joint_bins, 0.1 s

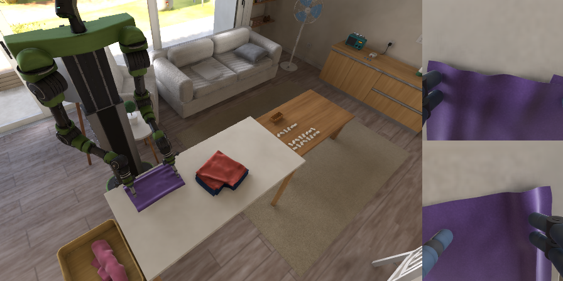R joints -28 -17 99 -24 -51 -139, 372 -99 820, -3 0 -100, -100 5 3, 83, tips 0 -53 146, 12 46 146, -12 48 147. L joints -8 -21 98 -12 -41 -161, 367 195 794, -4 0 -100, 100 7 -4, 126, tips 0 85 141, 12 -62 146, -12 -62 147. Torso joints 756. Base. Camera 1217 -205 2140, -49 45 -75, 62 78 5

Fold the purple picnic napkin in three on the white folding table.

127 126 128 126 130 131 144 128 128 128 128 126 128 128 128 128 128 128 128 128 128 128 254 128 128 128 128 128 128 128 128 128 128 128 128 128
